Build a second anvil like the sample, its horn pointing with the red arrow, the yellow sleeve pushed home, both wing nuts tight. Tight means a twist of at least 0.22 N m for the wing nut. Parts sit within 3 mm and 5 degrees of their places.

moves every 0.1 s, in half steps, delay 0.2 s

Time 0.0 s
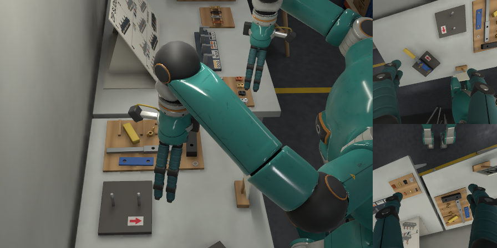C544 R550680495500600500476500403126t500425646i512574647m488574647e562651563 L498662394500600500524500597126t500575645i512426647m488426647e551637355

hold
B501500494
B503500480
B505500462
B507500448
B509499442
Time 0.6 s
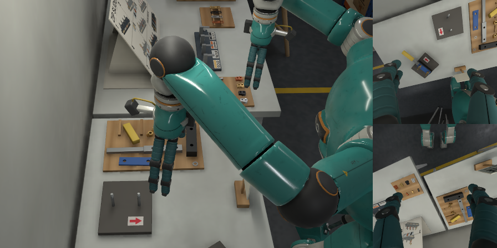C544 R551679498500600500472500404126t500425646i512574647m488574647e564651565 L494662400500600500528500596126t500575645i512426647m488426647e548637357

B509499445
B506500456
B504500472
hold
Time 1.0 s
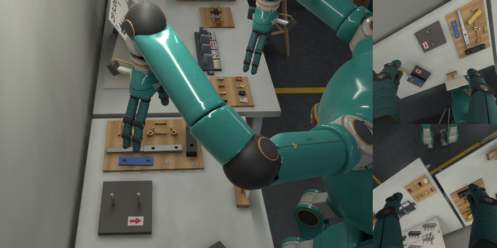C544 R556680515500600500455500411126t500425646i512574647m488574647e583651578 L482662429500600500545500589126t500575645i512426647m488426647e526637378

hold
B500500500
hold
hold
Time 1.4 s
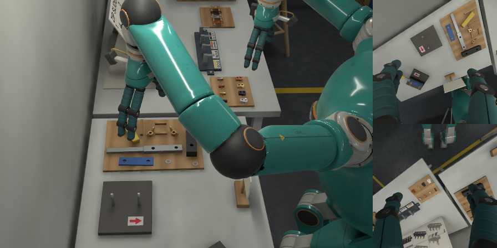C544 R556680516500600500453500412126t500425646i512574647m488574647e584651579 L481662431500600500547500588126t500575645i512426647m488426647e524637380

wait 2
L502500501t500499500i500501500m500501500
L506502508500492500500t500497501i500502501m500502501
L509506516500484500500t500492503i500506502m500506502
L514512526500476500500t500498501i500502501m500502501
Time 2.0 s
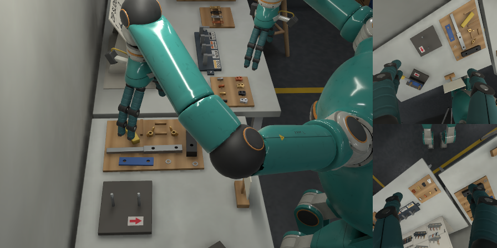C544 R557680517500600500453500412126t500425646i512574647m488574647e585651579 L481662432500600500547500588126t500575646i512426647m488426647e524637380

L518514534500470500500t500492502i500506502m500506502
L522518535500466500500t500501498i500500499m500500499
L522520535500466500500t500500498i500501499m500501499
L520520534501466498500t500500498i500500498m500500498
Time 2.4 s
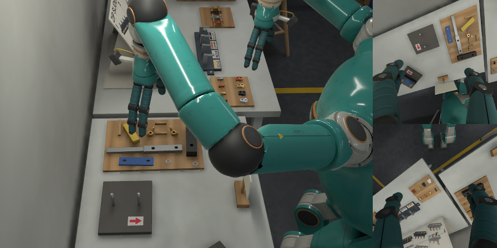C544 R557680517500600500453500412126t500425646i512574647m488574647e585651579 L485664438500600500528500596119t500567648i512431648m488431648e523637382

L519520532501466498500t500497499i500506499m500506499
L519522532500466500500t500496499i500503499m500503499
L519524532500466500500t500495500i500504500m500504500
L517526531500466500500t500497500i500504500m500504500e499492510
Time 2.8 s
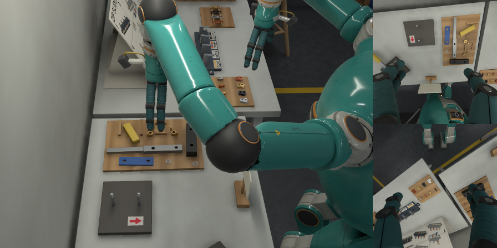C544 R557680517500600500453500412126t500425646i512574647m488574647e585651579 L489669445500600500501500600114t500566646i512435647m488435647e522637384

L517526531500466500500t500494500i500505500m500505500
L517526531502466501500t500493500i500504500m500504500
L517530531502466501500i500504500m500504500
L517532531500466500500t500494500i500505500m500505500
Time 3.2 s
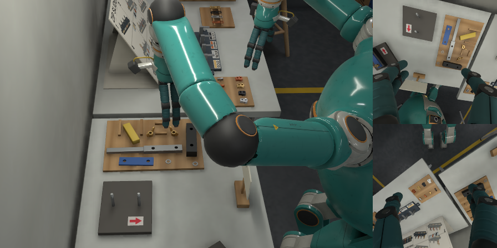C544 R557680517500600500453500412126t500425646i512574647m488574647e585651579 L493675452500600499475501597103t500560646i512440647m488440647e521636386

L517532529500464500500t500493500i500508500m500508500
L516532529500464500500t500500501i500503500m500503500
L516532527501466498500t500494501i500508501m500508501
L516532527501466498500t500498500i500505500m500505500
